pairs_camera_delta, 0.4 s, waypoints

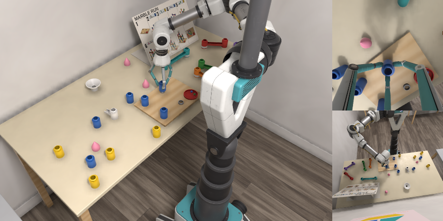R -21 -134 1608, 0 70 71, 94 24 -24, 30, tips 0 -21 199, 20 11 199, -18 11 198. Base. Camera 1873, 0 -70 -71

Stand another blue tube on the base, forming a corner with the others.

position x=+0 y=+9 z=+9 rotation rx=+0.0 ry=-0.1 rz=+0.0 grip=-15 thumb thumb_x=+1 thumb_y=+10 thumb_z=-2 index index_x=-22 index_y=-10 index_z=-8 middle middle_x=+19 middle_y=-7 middle_z=-7 | base forward=+0 left=+0 turn_left=+0.0
